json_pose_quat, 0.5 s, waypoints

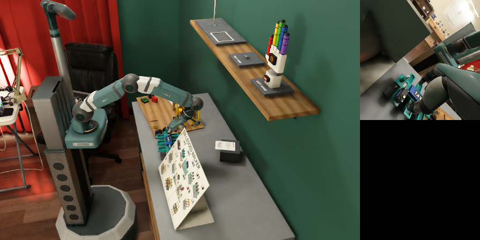R 575 -52 149, 2 15 -99, -99 -12 -4, 33, tips 15 13 124, 15 80 125, 6 43 74. Base. Camera 549 -1461 1258, 3 81 -58, 100 -3 0
{"arm": {"position": [0.575, -0.052, 0.149], "rotation": [0.066, -0.747, 0.660, 0.043], "gripper": 0.033, "thumb": [0.015, 0.013, 0.124], "index": [0.015, 0.080, 0.125], "middle": [0.006, 0.043, 0.074]}, "base": [0.000, 0.000, 0.000]}

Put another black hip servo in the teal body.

{"arm": {"position": [0.581, -0.013, 0.165], "rotation": [0.151, -0.828, 0.537, 0.054], "gripper": 0.034}}
